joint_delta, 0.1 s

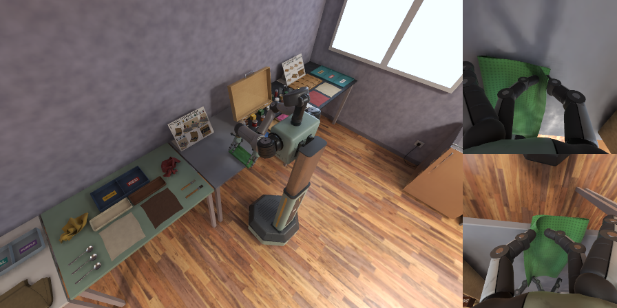R joints 76 4 -127 102 -53 -31 81, 365 -2 40, 16 4 -99, -25 97 0, 13, tips 0 -16 145, 23 98 133, 0 15 147, -23 99 132. L joints 74 -8 -127 43 -52 7 -111, 604 8 35, 9 1 -100, 14 -99 0, 2, tips 0 11 145, 23 -101 131, 0 -9 146, -23 -100 131. Torso joints 895. Base. Camera -487 985 1618, 50 -41 -76, -64 -77 -1

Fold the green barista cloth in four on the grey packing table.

R513509500524497491496507t500497500i500504496m500502500r500504497 L508499511512487493520508t500503500i500499499m500496500r500497498 B500500500
